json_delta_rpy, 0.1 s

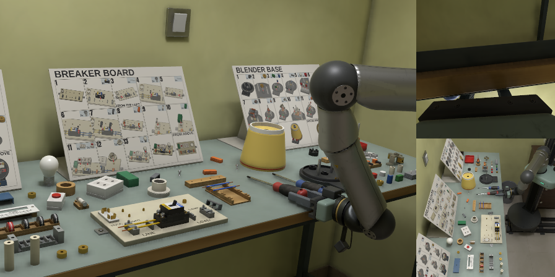R 419 -173 15, 72 -69 -5, 69 72 0, 41. Camera 601 1122 500, 5 -96 -27, -99 -7 9

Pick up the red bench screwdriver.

{"arm": {"position": {"x": 0.7, "y": 0.6, "z": 0.0}, "grip": 0.34}}
